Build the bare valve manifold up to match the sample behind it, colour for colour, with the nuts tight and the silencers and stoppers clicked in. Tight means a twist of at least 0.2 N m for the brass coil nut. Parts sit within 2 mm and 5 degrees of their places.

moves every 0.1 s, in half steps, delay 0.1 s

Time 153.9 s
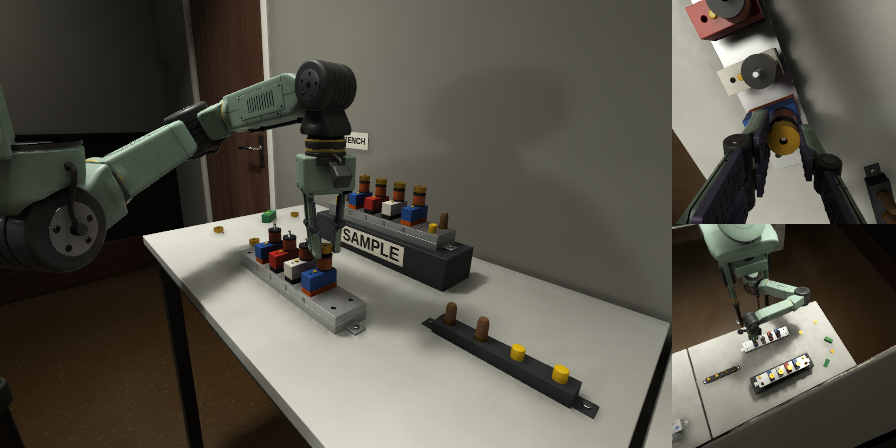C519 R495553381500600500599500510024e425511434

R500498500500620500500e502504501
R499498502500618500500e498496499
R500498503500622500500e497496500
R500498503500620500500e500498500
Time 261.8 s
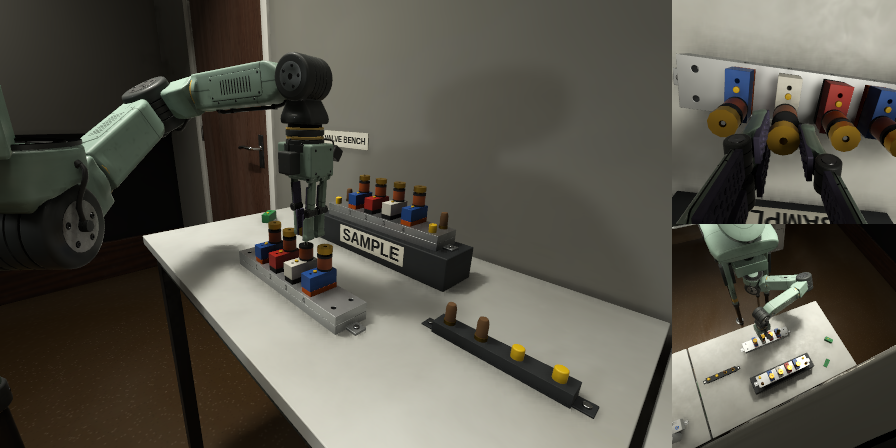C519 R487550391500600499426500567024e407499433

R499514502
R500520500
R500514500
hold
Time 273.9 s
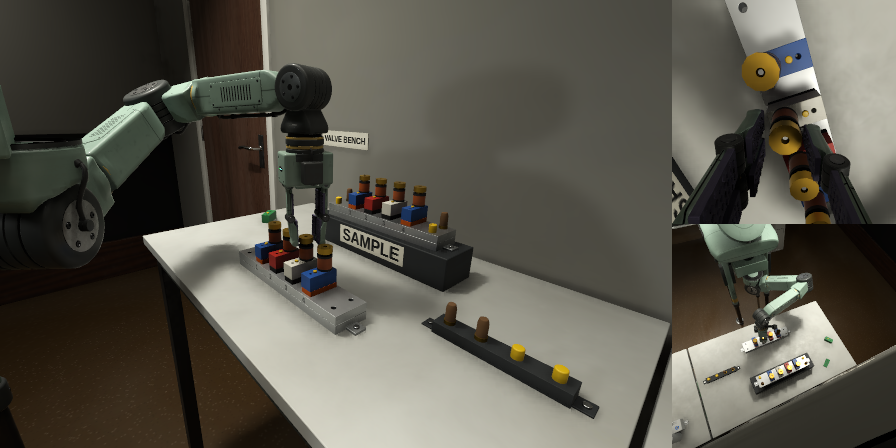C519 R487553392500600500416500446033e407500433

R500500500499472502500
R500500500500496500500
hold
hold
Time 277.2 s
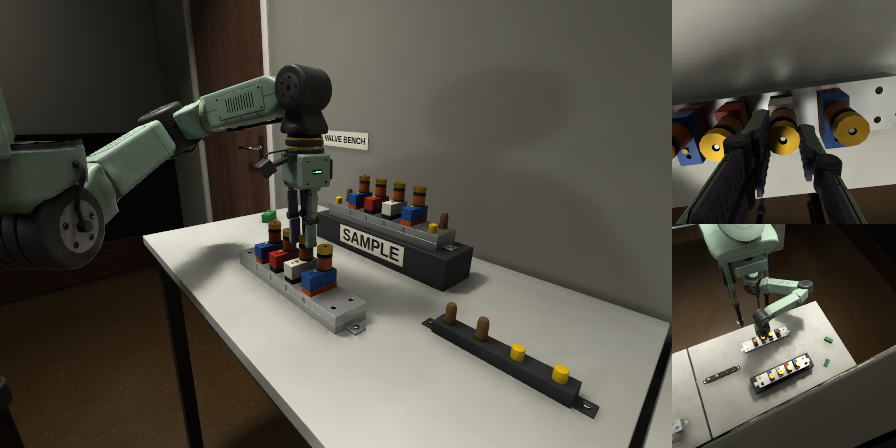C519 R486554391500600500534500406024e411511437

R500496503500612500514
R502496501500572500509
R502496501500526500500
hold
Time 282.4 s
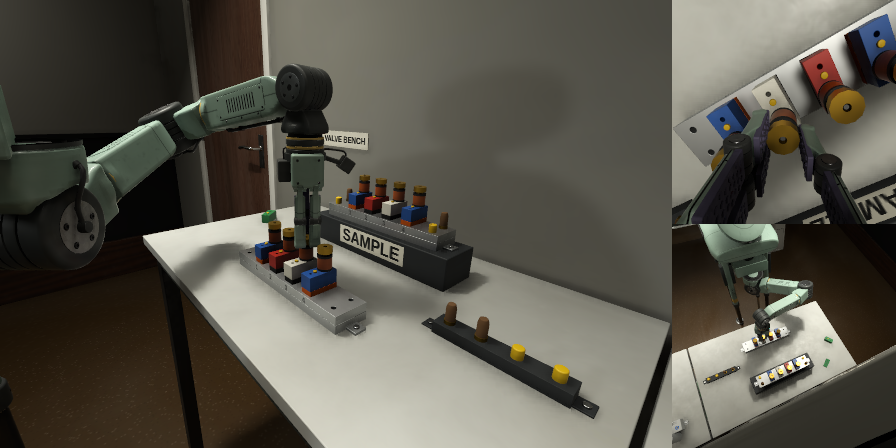C519 R487554391500600500504500600024e411510437

R500498500500620500500e500500500
R500498500500622500500e502504501
R499498502500620500500e501498498
R499498502500620500500e500502500
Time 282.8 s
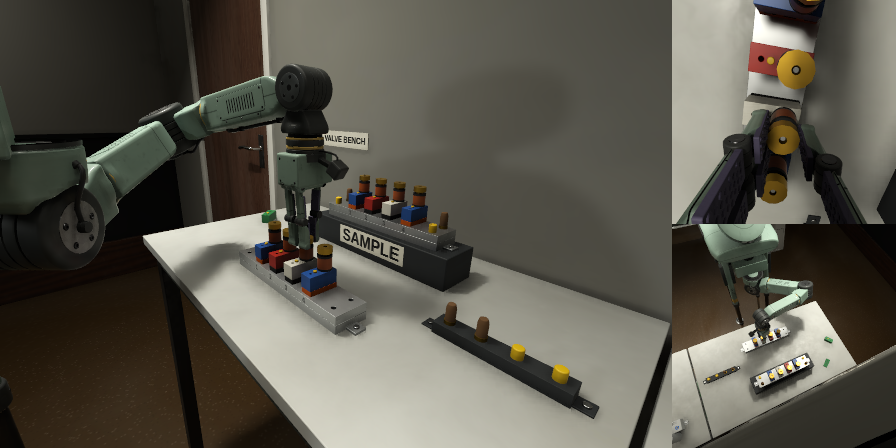C519 R487554391500600500580500560024e411511437

R499498502500620500500e500500500
R499498502500622500500e497490497
R499496502500622500500e498496499
R499496502500620500500e498496499
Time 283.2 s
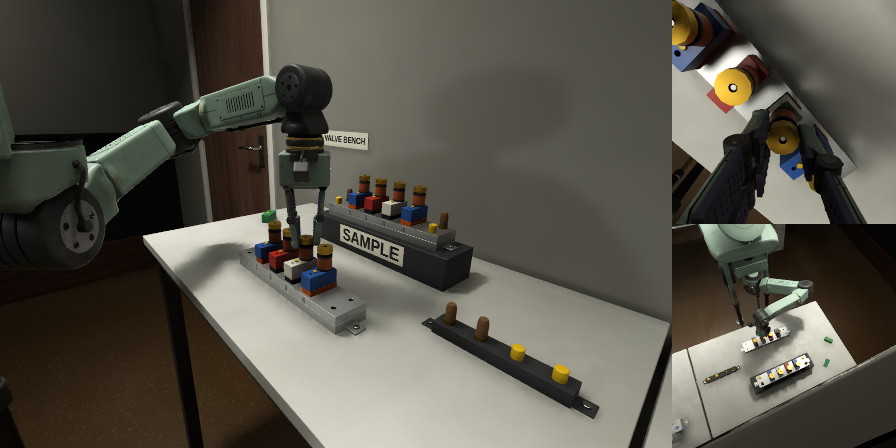C519 R487554391500600500597500477024e411510437

R499496502500620500500e497498500
R499496502501620498500e500500500
R500498503501622498500e498496499
R500498503500622500500e500506503
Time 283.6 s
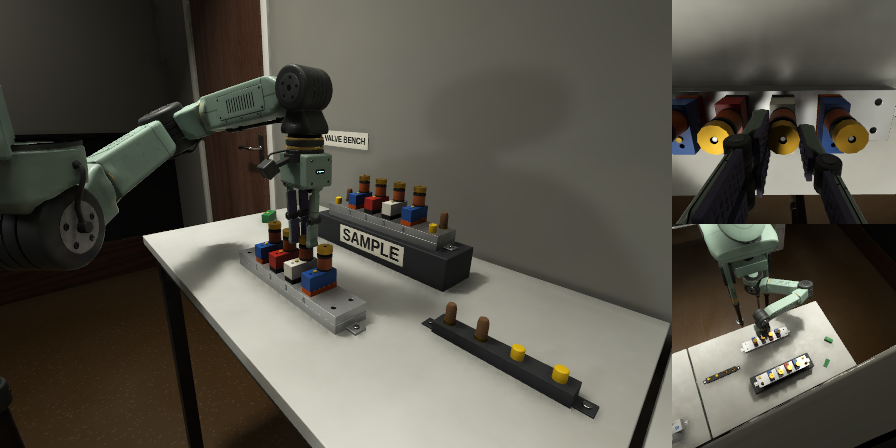C519 R486554391500600500545500411024e411510437

R500498503500622500500
R500496503500612500514e512530507
R500496503500570500509
R500496503500526500500
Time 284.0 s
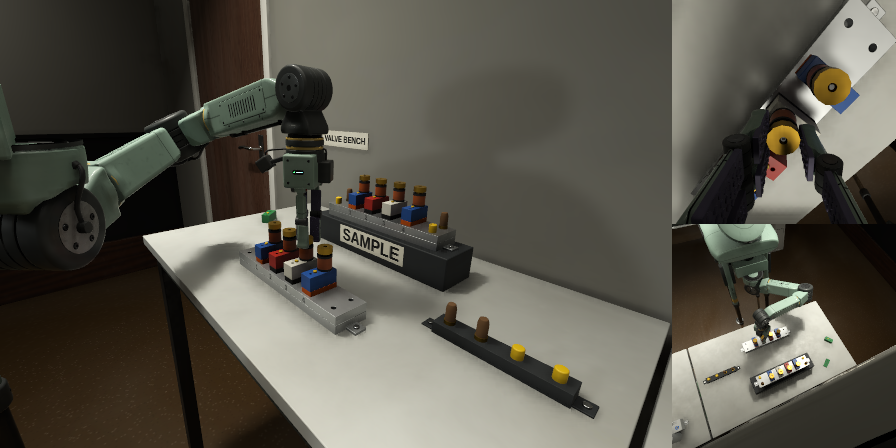C519 R487554392500600500472500404031e413515438

R500498500
R500502500500492500500
R500502500500450500500e487472494
R500500500500406500500
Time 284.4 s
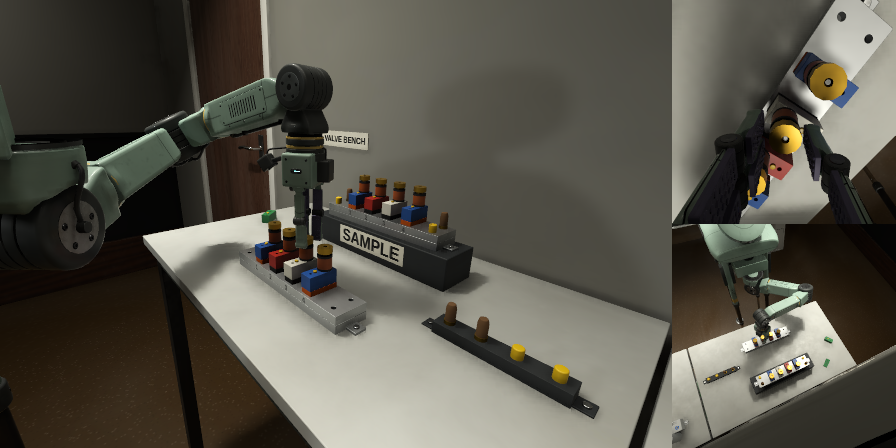C519 R487554392500600500485500401033e412513437

R500498500500384500500
R500498500500382500500
R500500500500378500500e482456485
R500500500500378500500e488474490
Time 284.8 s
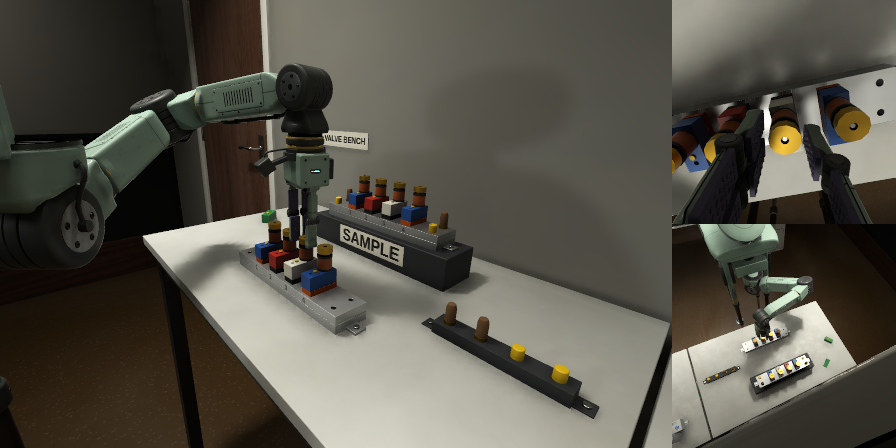C519 R486553392500600500565500424033e408502434

R500500500500382500500e497500500
R500498500500380500500e502510504
R501500498500378500500e500500500
R501500498500380500500e500500500
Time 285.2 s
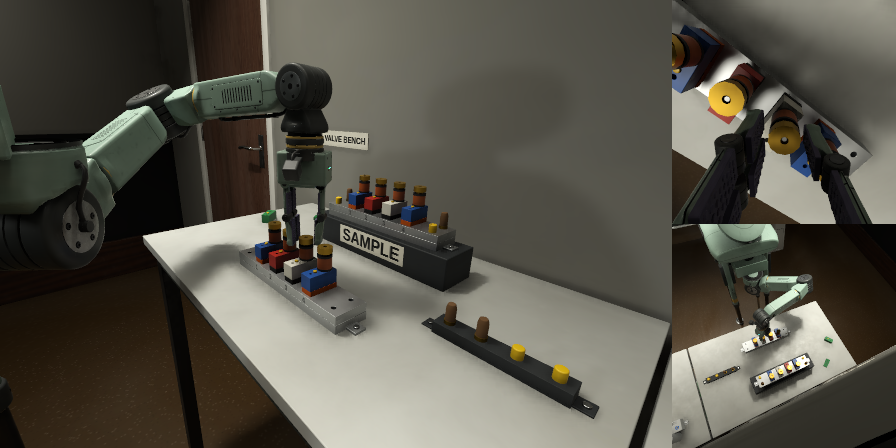C519 R487553391500600500600500501033e408502434

R500500500500378500500e502502501
R500500500500380500500e500498500
R500502500500382500500e500500500
R500500500500378500500e501500498
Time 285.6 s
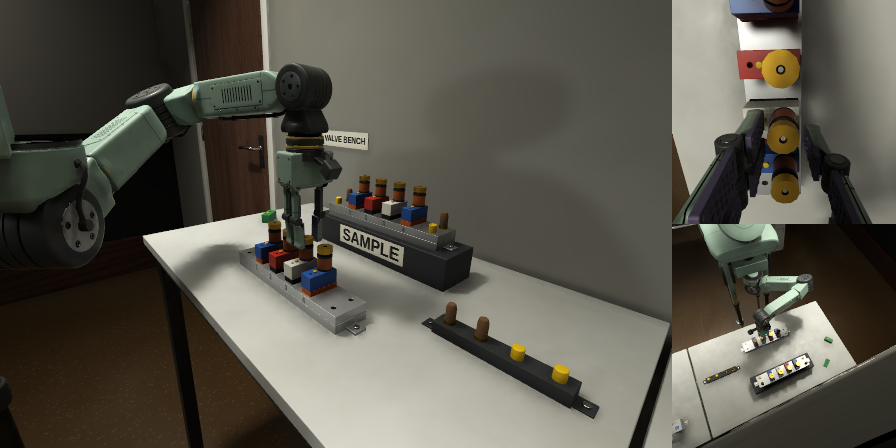C519 R487553391500600500563500578033e408502434

R499500502500380500500e498500499
R499500502500380500500e501500498
R498500499500378500500e501498498
R498500499500378500500e503502500
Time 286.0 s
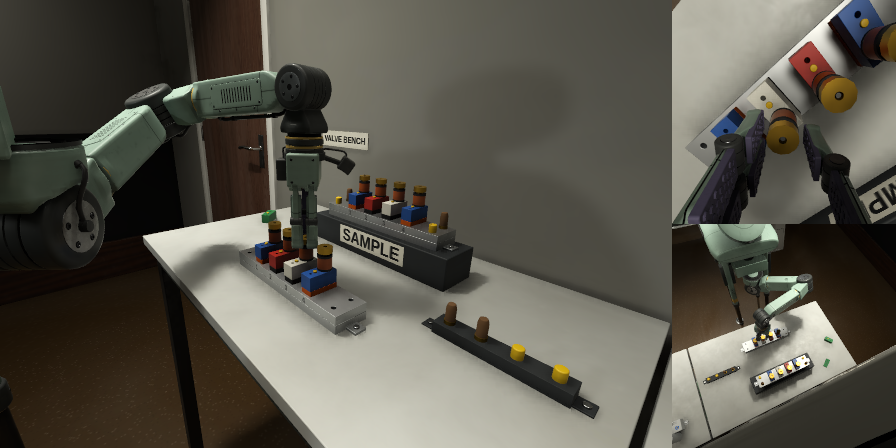C519 R487553391500600500480500598033e407502434

R500500500500378500500e501498498
R500500500500378500500e500496497
R500500500500380500500e502502501
R499500502499380502500e505510504
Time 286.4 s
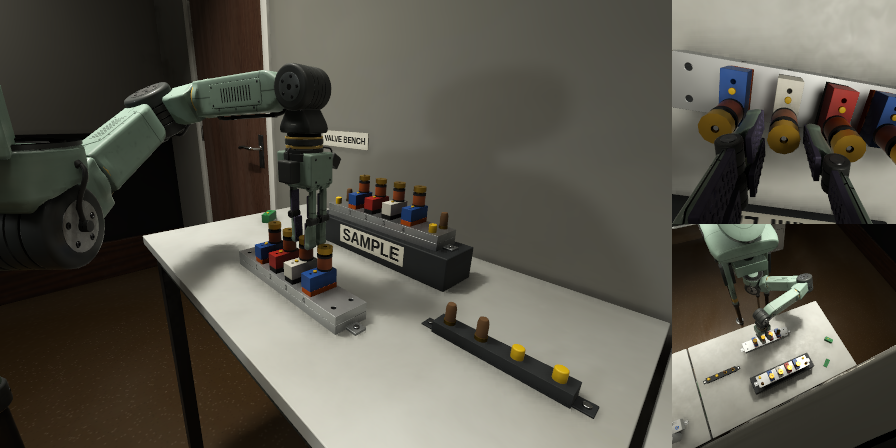C519 R487553391500600500412500547033e407502434

R499500502499378502500e501498498
R500500500500378500500e501498498
R500498500500380500500e495486493
R500500500500386500480
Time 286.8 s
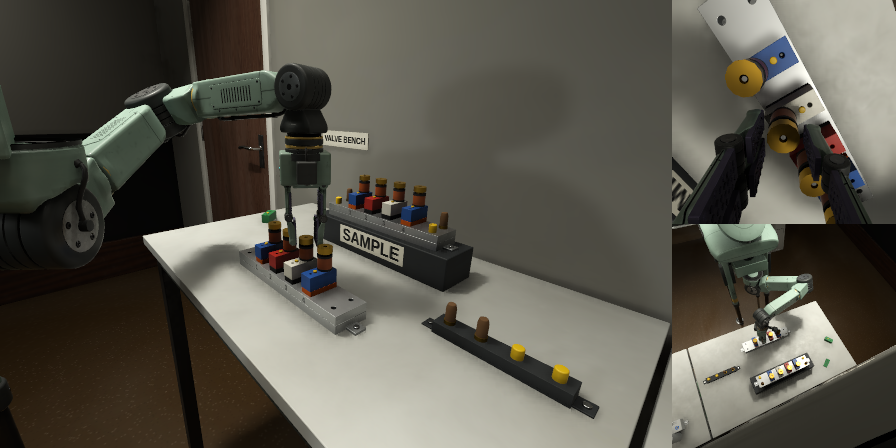C519 R487553392500600499408500462033e407501434

R500500500500428500500
R500498500500472500500
R500500500
hold
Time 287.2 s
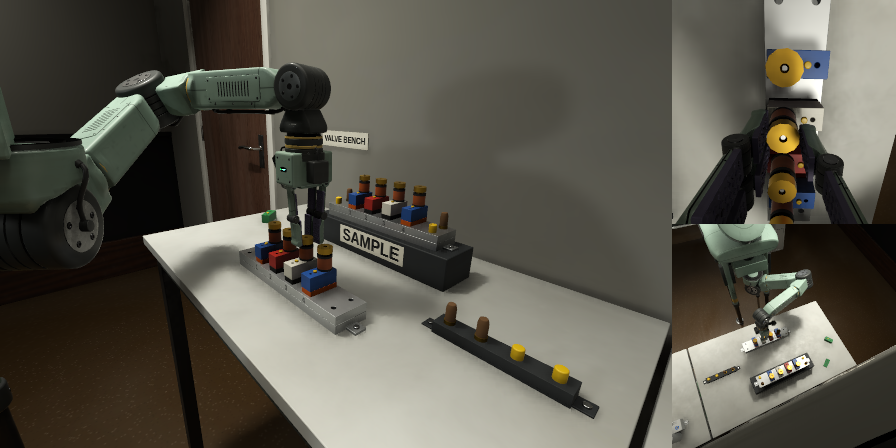C519 R486553391500600499425500434025e405496431

hold
hold
hold
hold
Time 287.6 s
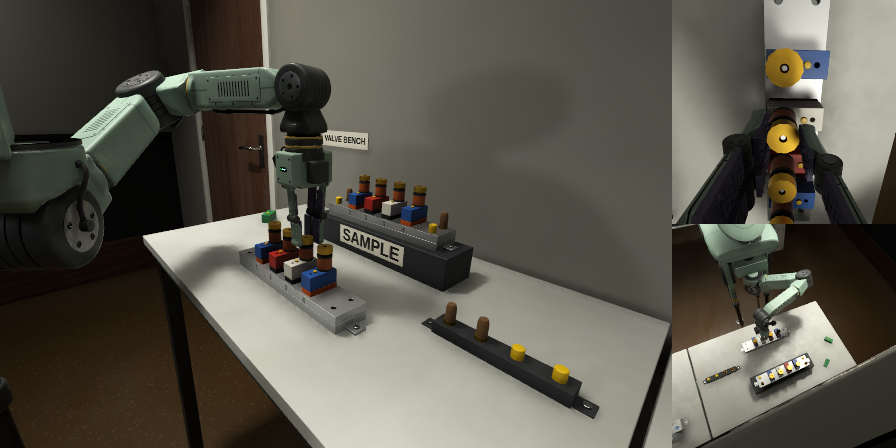C519 R486553391500600499425500434024e405496431

hold
R502500501500550500500e513530513
R502500501500598500500
R503500500500620500500
R503500500501620498500e522558521
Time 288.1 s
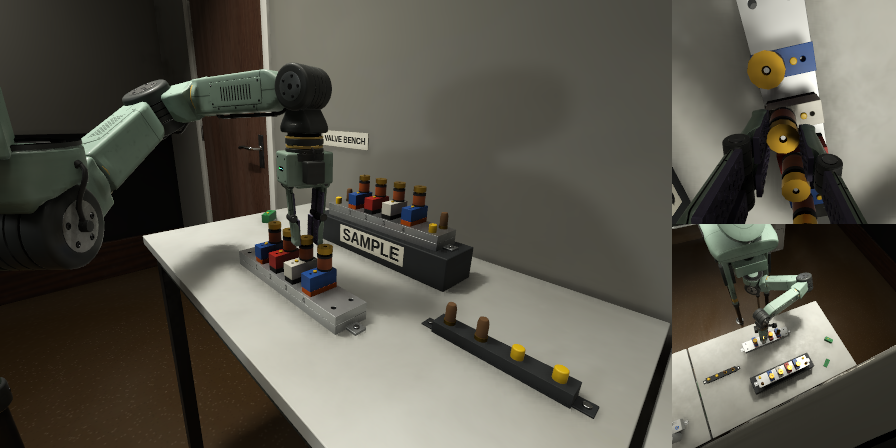C519 R487553391500600499404499474024e408504435

R502500501498620499500e517544514
R500500500498622499500e508524506
R500500500500622500500e502504501
R500500500500620500500e502506501
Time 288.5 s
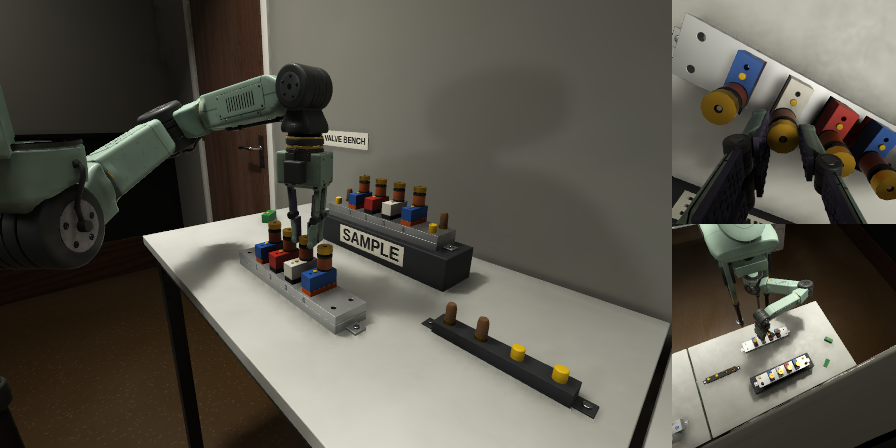C519 R487553391499600500418500557024e411510437

R500500500498622499500e498498499
R500500500498622499500e500502500
R500500500500620500500e499502502
R500500500500618500500e500500500
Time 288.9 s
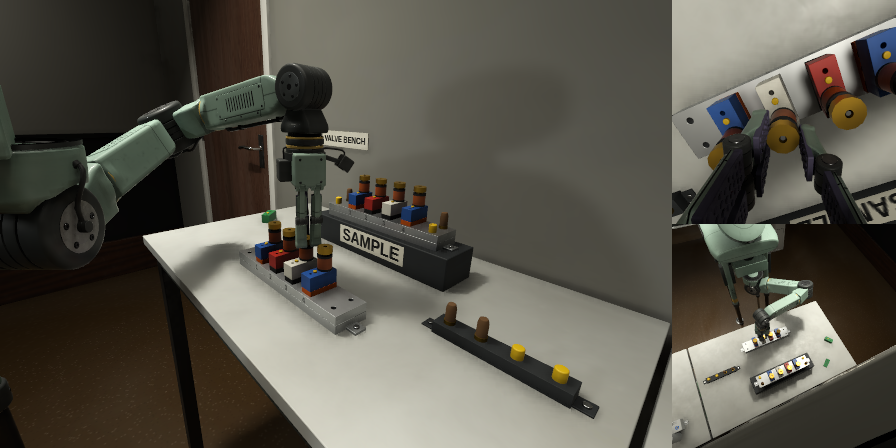C519 R487553391500600500493500600024e411511437

R500500500500620500500e502504501
R498500499500620500500e497498500
R498500499500620500500e500502500
R497500500500620500500e498498499
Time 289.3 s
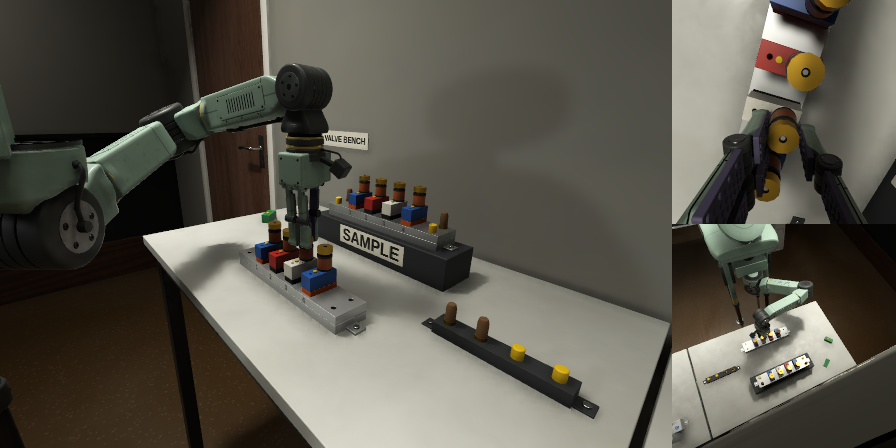C519 R487553391500600500572500570024e411511437

R499500502500620500500e500500500
R499500502500622500500e500500500
R499500502500622500500e497492497
R499500502500618500500e498496499
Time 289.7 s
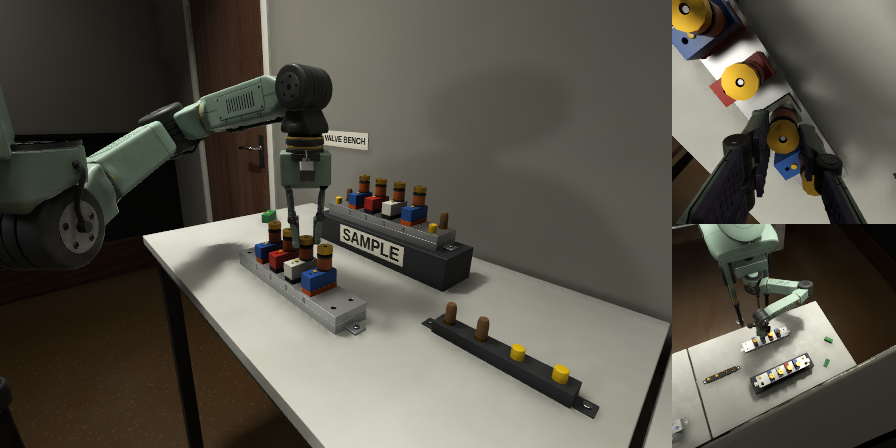C519 R487553391500600500599500490024e411510437

R497500503500620500500e497500500
R497500503500622500500e498498499
R497500503501622498500e503504500
R499500502501622498500e500500500
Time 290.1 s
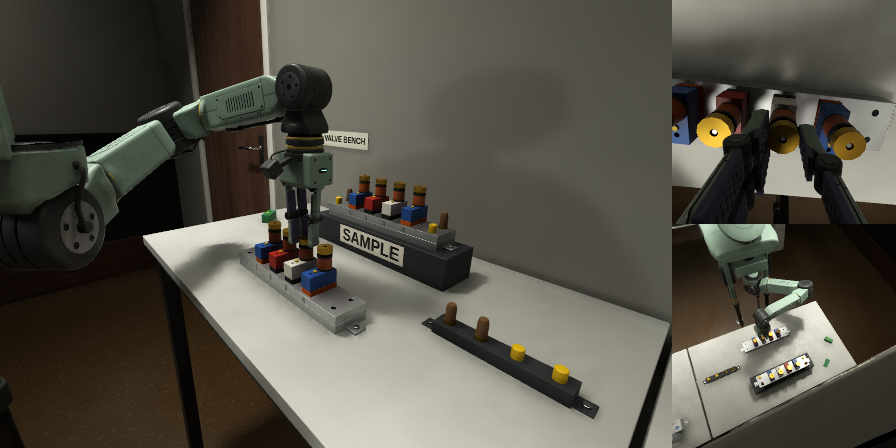C519 R487553391500600499556499417025e410511437

R500500503500620500500e506510502
R503500503502612501500
R502500501501574498500
R502500501501532498500
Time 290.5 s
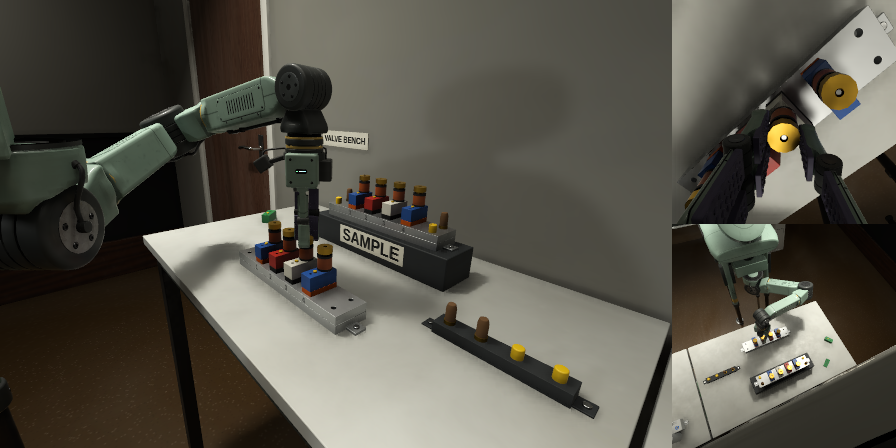C519 R486553392500600500479500402025e412514438

hold
hold
R500500503500500500514
R500500503500498500509
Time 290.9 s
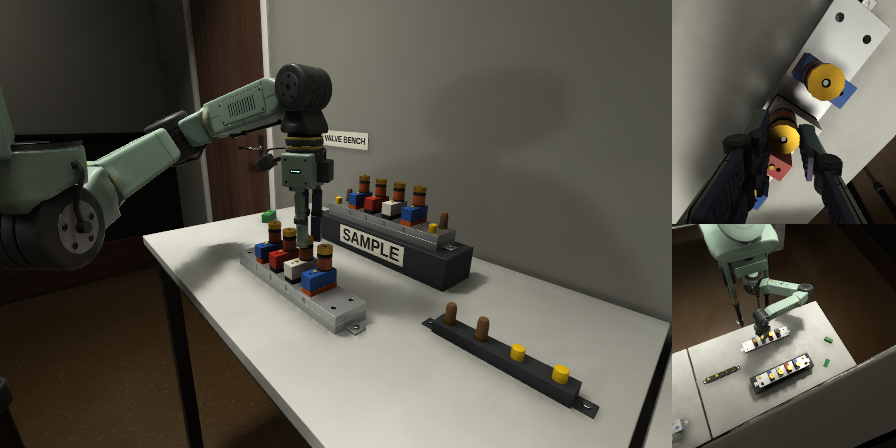C519 R487553391500600500472500404024e413515438

hold
hold
R500500500500496500500
R500500500500470500500
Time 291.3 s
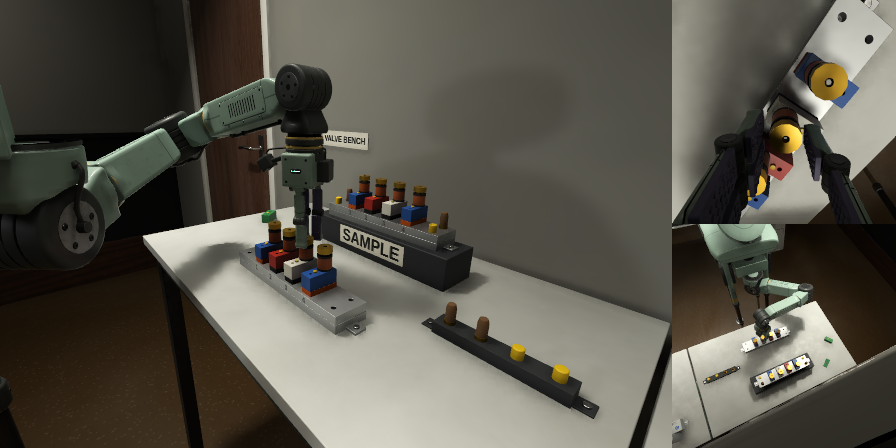C519 R487553392500600500473500404033e412515438

R500500500500440500500e488468493
R500498500500426500500
R500498500500430500480
R500500500500456500500
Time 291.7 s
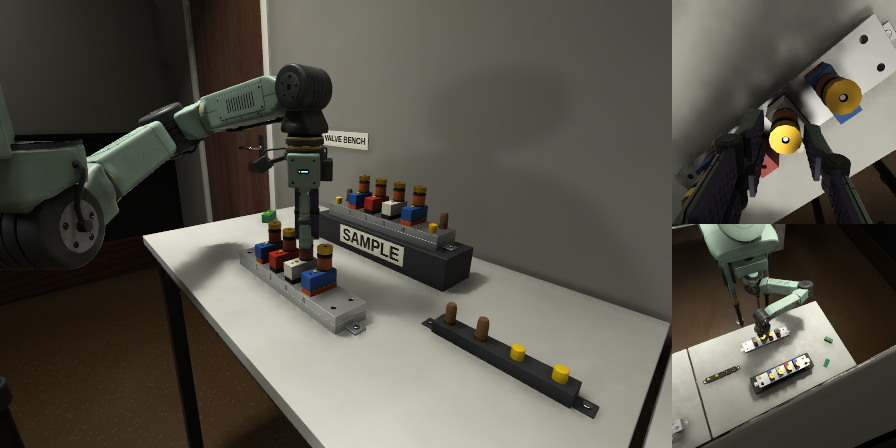C519 R487553392500600500514500401033e410508436

R500500500500482500500
hold
hold
hold
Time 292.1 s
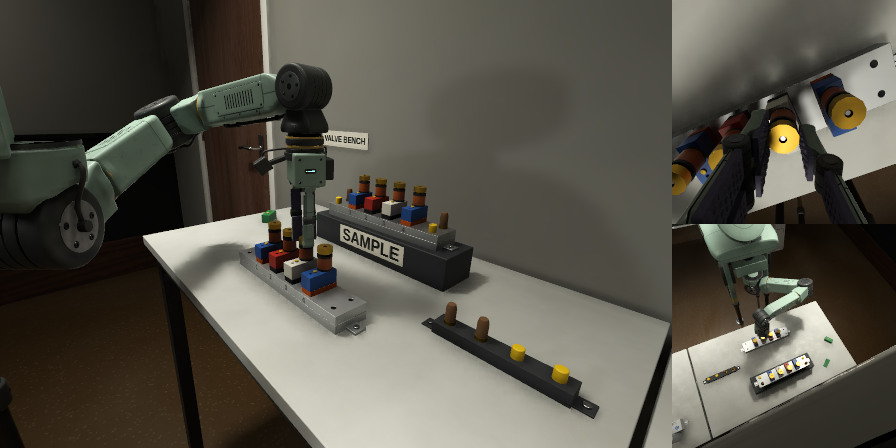C519 R487553391500600500528500404025e410508436

hold
hold
R500500503500540500500
R500500503500572500500
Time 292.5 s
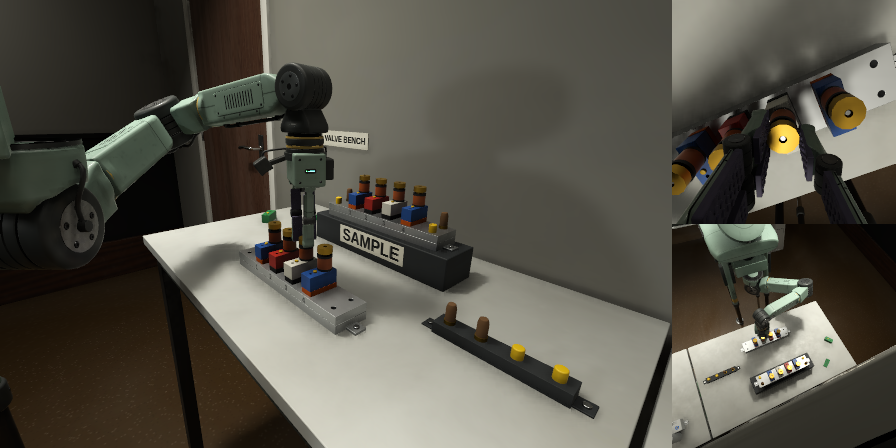C519 R487553391500600500525500403024e410509436

R500500503500558500500
R500500503501526498500
hold
hold
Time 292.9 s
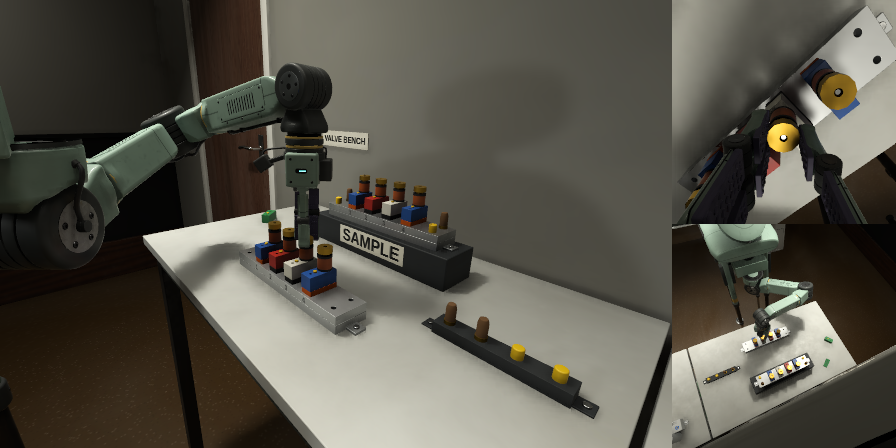C519 R486553391500600500494500400024e411513437

R503500503500502500514
R503500503500502500510
hold
hold
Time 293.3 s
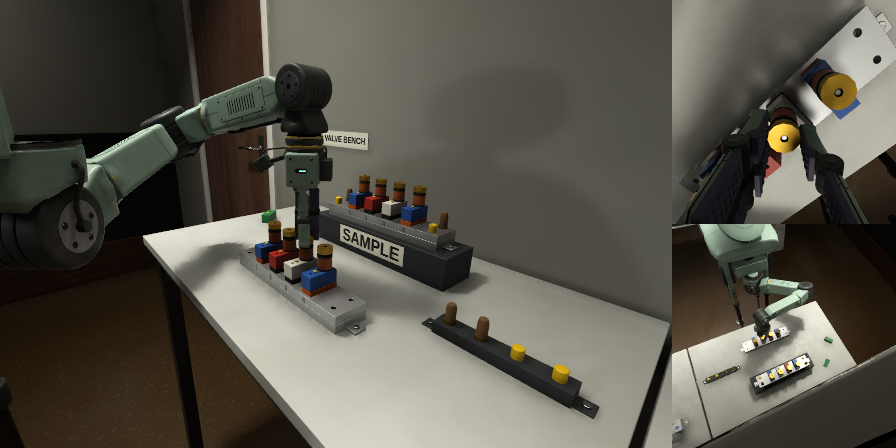C519 R487553392500600500493500400032e412513437

hold
hold
R500478500500500500496
R505458497e508472491
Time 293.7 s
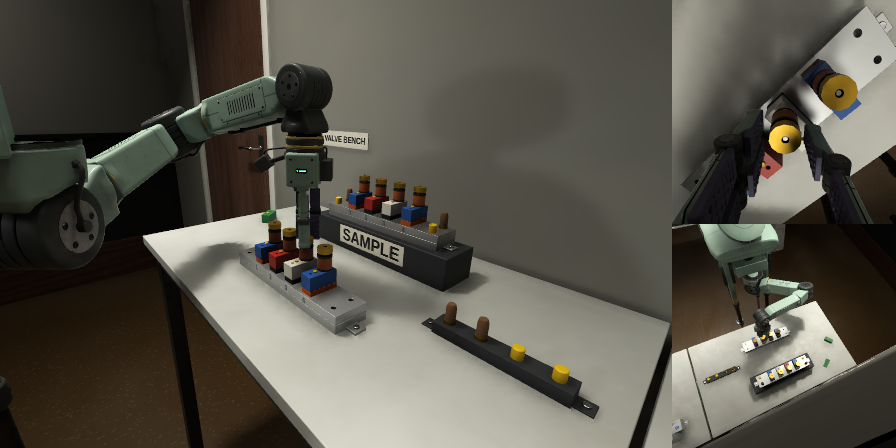C519 R487552392500600500493500400031e412512437

R533454478e541462482
R566464458e577462473
R593482442
R606496432
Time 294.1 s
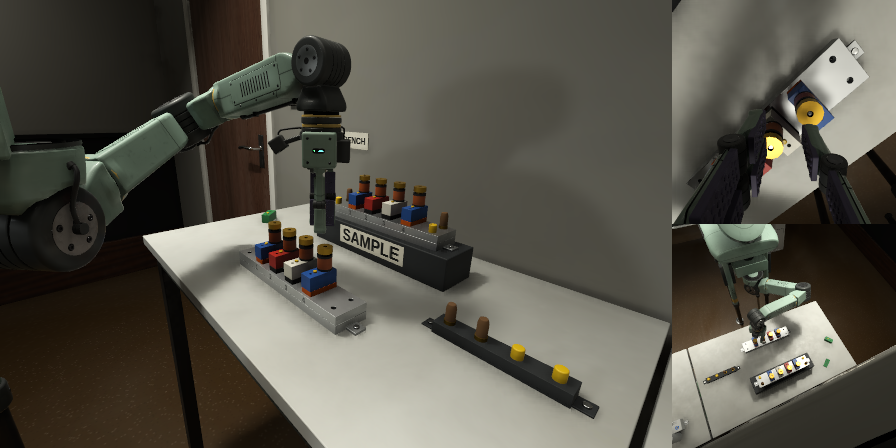C519 R499544384500600499493499400030e425505432

R616510430
R616520432
R615530434
R615538434
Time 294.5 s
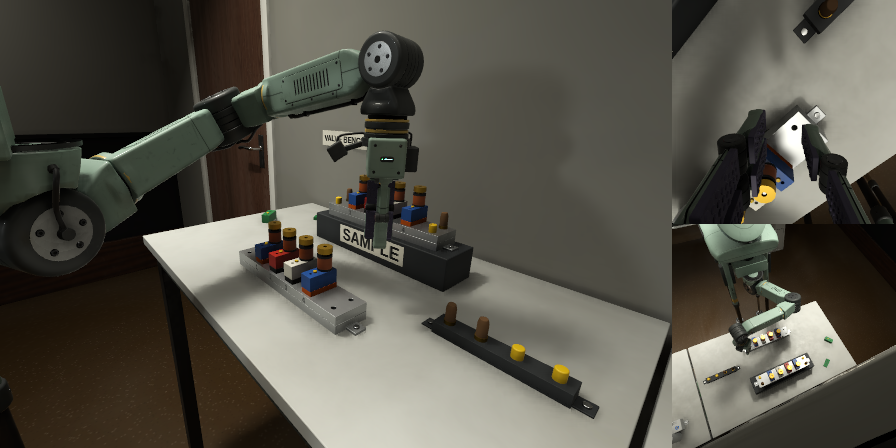C519 R523548370499600500493499400030e451504421

R604546441
R584550452
R555548468
R534542481
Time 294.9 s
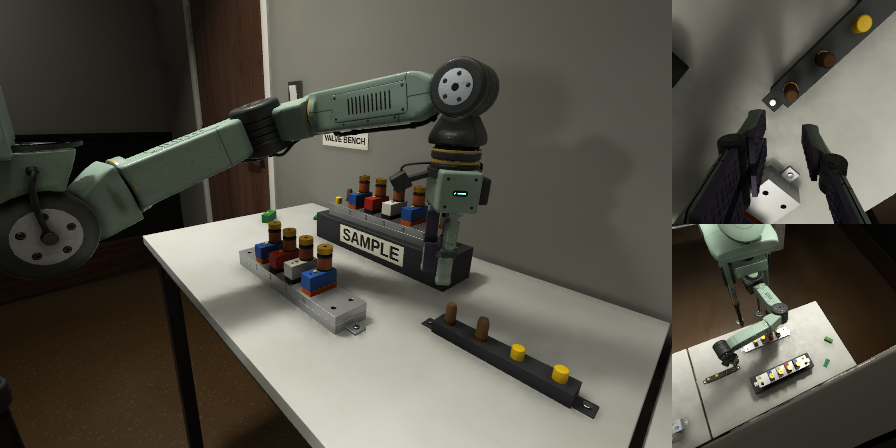C519 R541557360499600500493500400030e467509409

R516532493
R504520498
hold
hold
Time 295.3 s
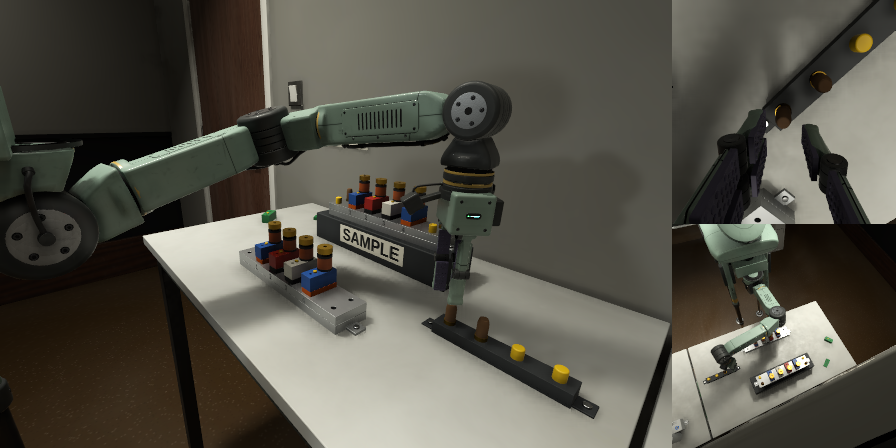C519 R543562359500600500493500400030e469511409

hold
R504510498
R507522498
R507538498
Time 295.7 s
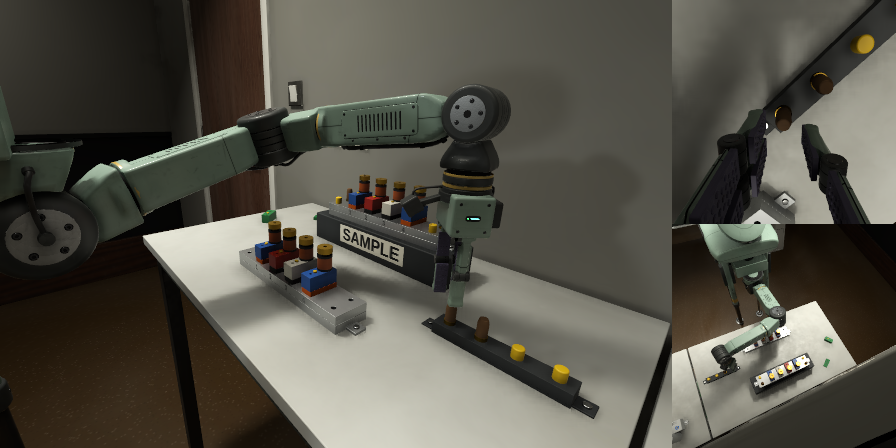C519 R544564359500600500493500400030e469513409

R503546500
R500538500
R499522502
R499508502
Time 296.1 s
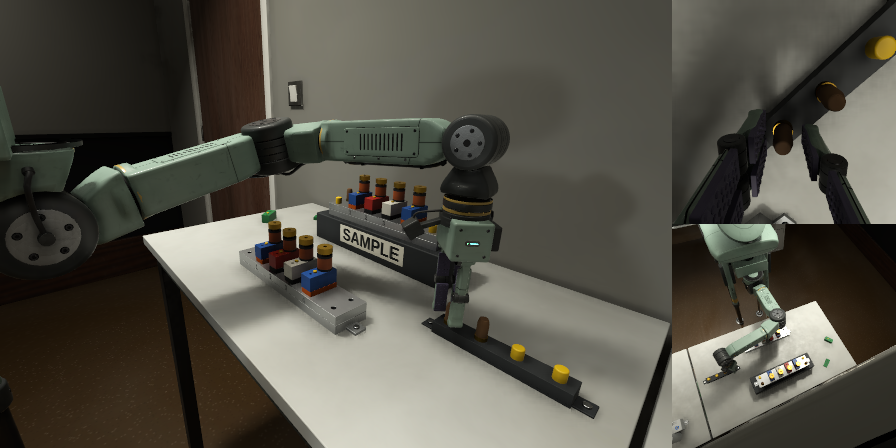C519 R544571359500600500493500400030e470516409

hold
hold
R501500498500502500476
hold
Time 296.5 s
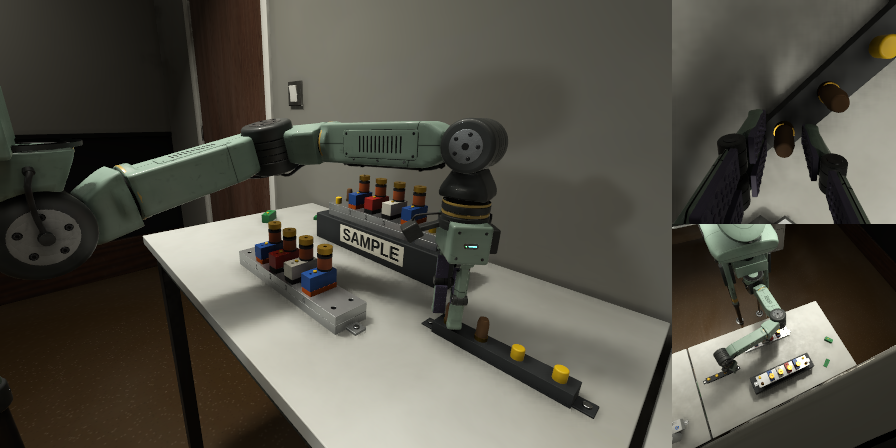C519 R544572359500600500493500400029e470516410

R500500500500500500500
hold
hold
hold
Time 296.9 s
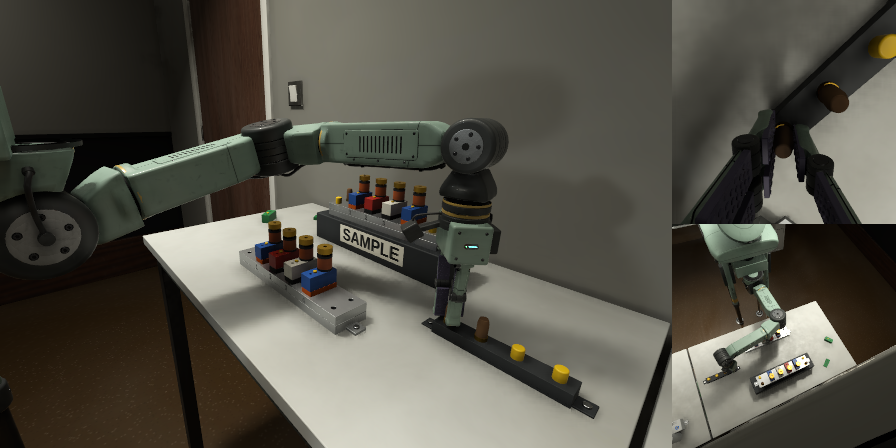C519 R544572359500600500493500400014e470516410

hold
hold
hold
hold
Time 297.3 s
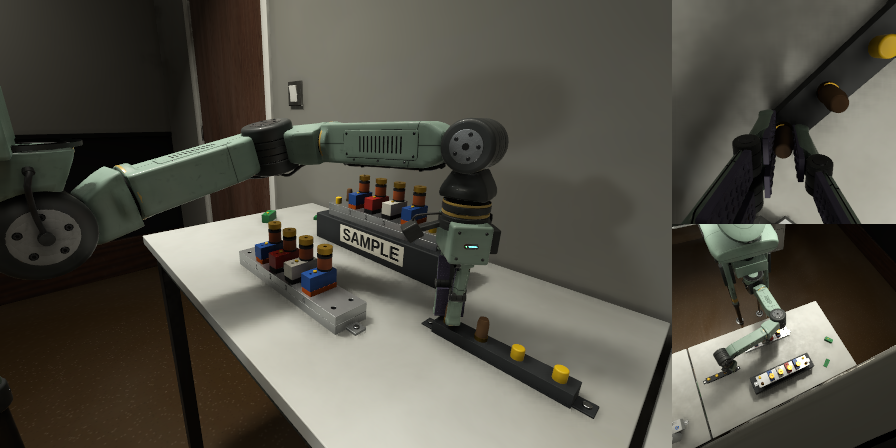C519 R544572359500600500493500400014e470516410

R500476500
R495452503
R476432519500494500500
R453428541500486500500e449452533
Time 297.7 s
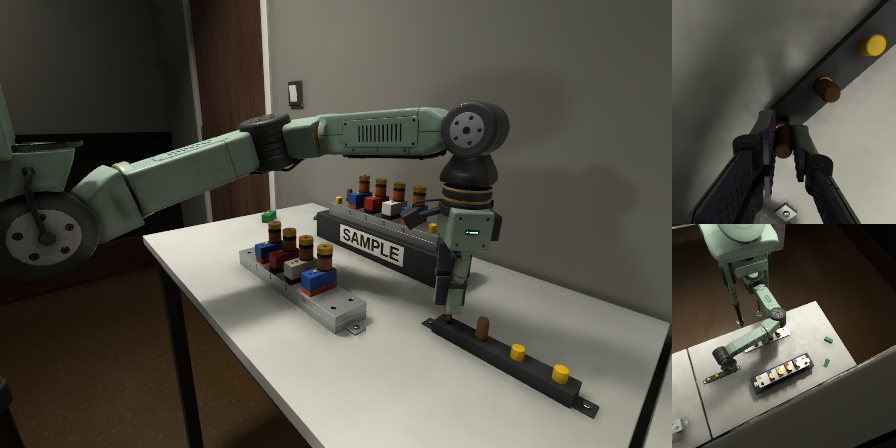C519 R542563360501600500494500400014e467512410

R428432562500478500500e427454551
R409436575502474501500e408462561
R399442585500472503500e394468562
R398446589500472503500e386472556
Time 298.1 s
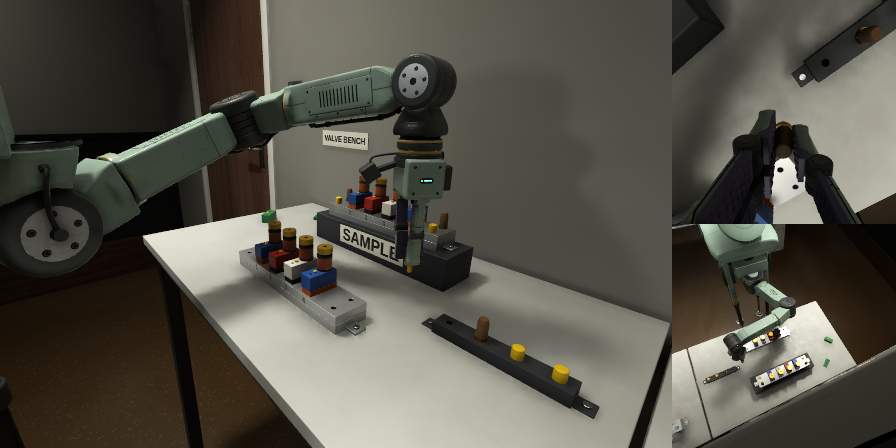C519 R524549375502600500512500401014e448503422

R392452592500472503500e377478551
R393458591497472503500e376484543
R389462593497470503500
R389468590500470503500
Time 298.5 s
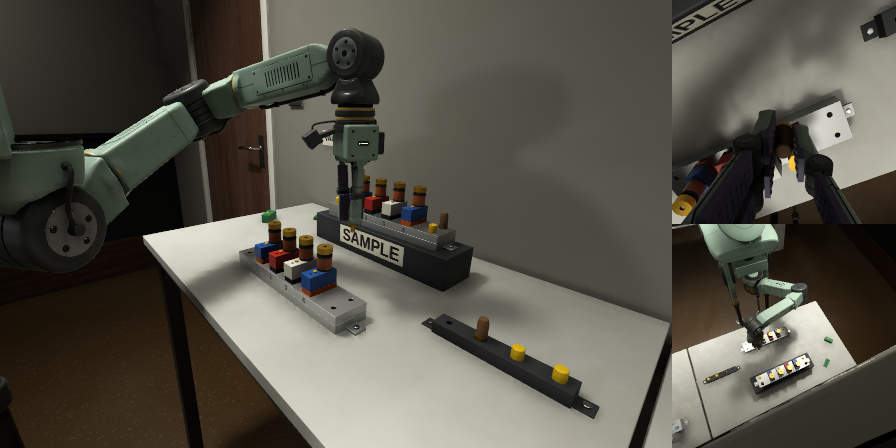C519 R502540394502600500532499405013e421500431

R388480589500470503500
R385490589500470503500
R385508592500470503500e365522503
R389528593500470503500
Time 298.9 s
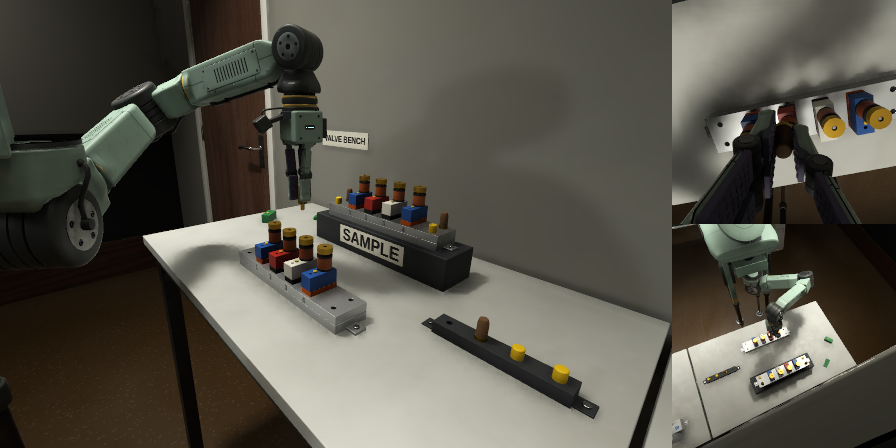C519 R478538412501600500551500414013e394503434

R405562583500474503500e384536490
R424590567500478503500e399524481
R455594538500488500500e433522486
R480582515500494500500
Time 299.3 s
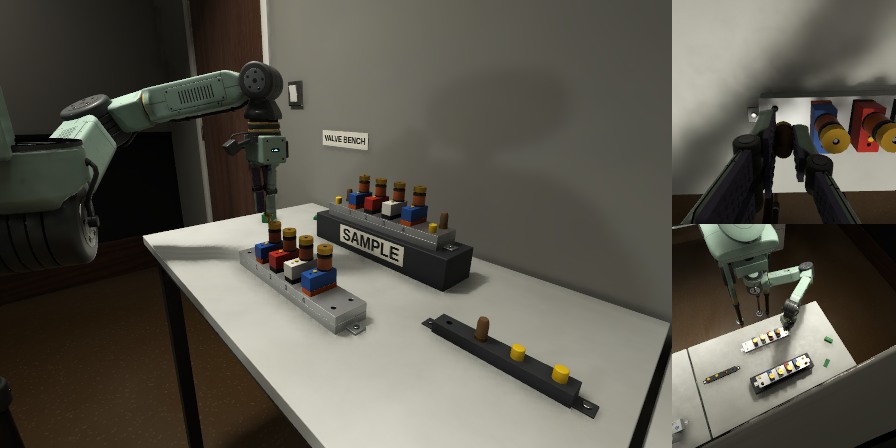C519 R462554425500600500564500423014e373509431

R495560503
R498542499
R498524499
R498512499
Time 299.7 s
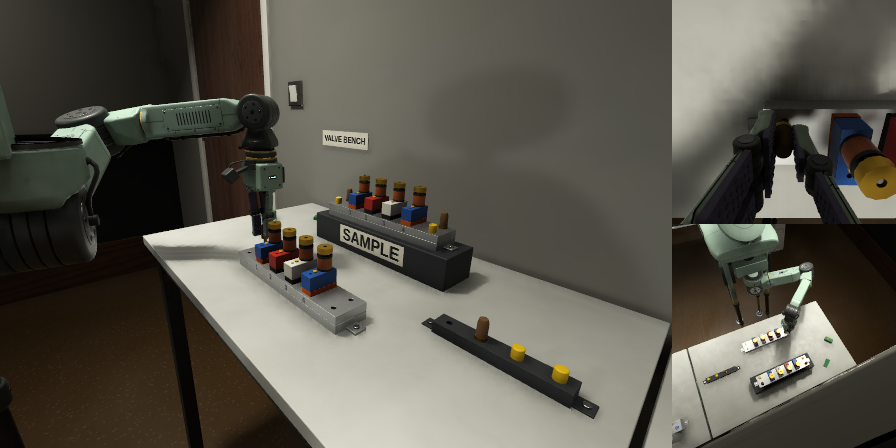C519 R461564425500600500564500424013e372513432

hold
hold
R500500500
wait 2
R498500499
R498500496
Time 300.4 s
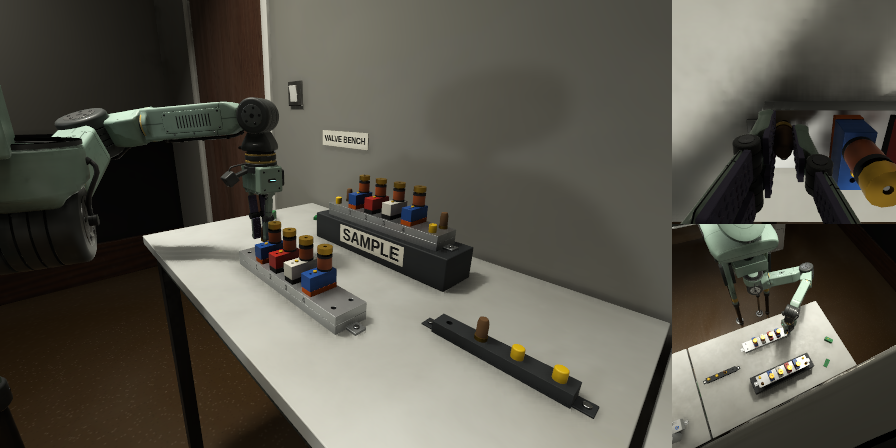C519 R461564425500600500564500424013e371514432

R498508496
R498514499
R500512500
hold
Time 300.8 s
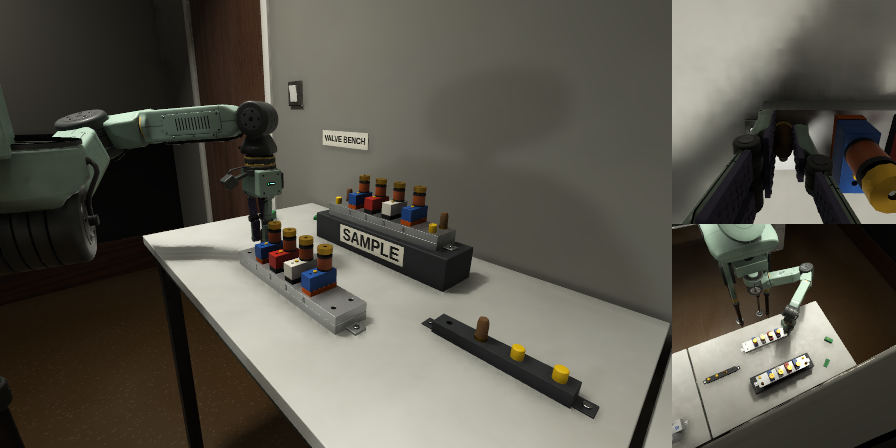C519 R460566425500600500564500424013e371515432

hold
hold
R502508501
R500518503
R500520503
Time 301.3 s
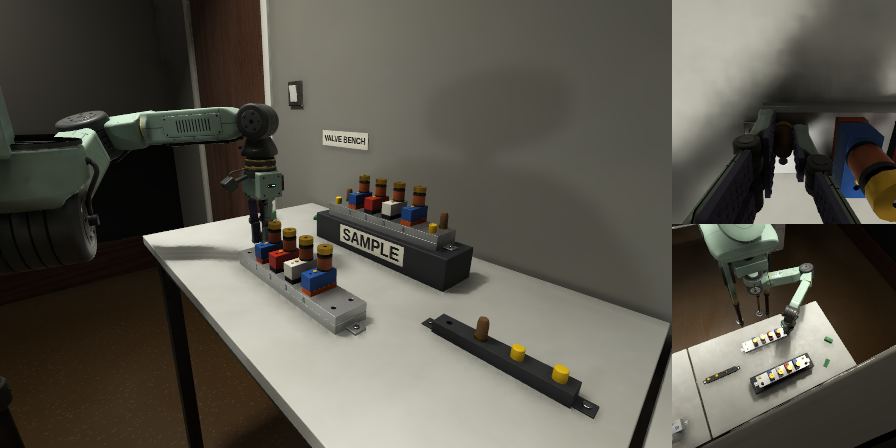C519 R461568425500600500564500424013e371516432

R499514502
hold
hold
R499504502
R499498502
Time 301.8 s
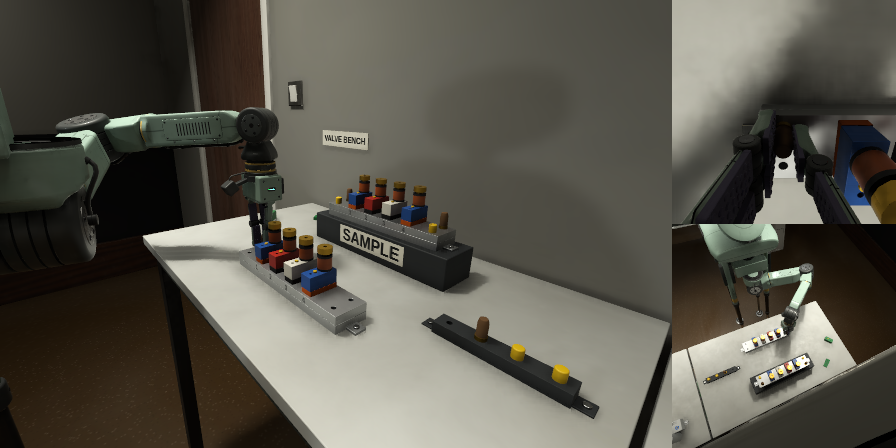C519 R460569425500600500564500424013e371516432

hold
hold
R499500502
R499502502500500500516
hold
